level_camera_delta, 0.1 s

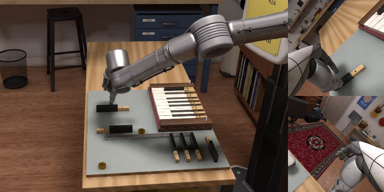R -98 307 1445, 0 100 0, -93 0 -37, 104, tips 9 -10 133, 25 112 135, 7 113 135, -11 113 131. L -101 738 1231, -17 99 -1, 11 1 -99, 8, tips 16 -33 135, 17 -68 135, 7 -47 80, -11 -43 72. Camera 810, 2 51 86, 100 -3 0

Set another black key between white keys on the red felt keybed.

R500500500500500500500 L501506500500500501499t500500500i500500500m500500500r500500499
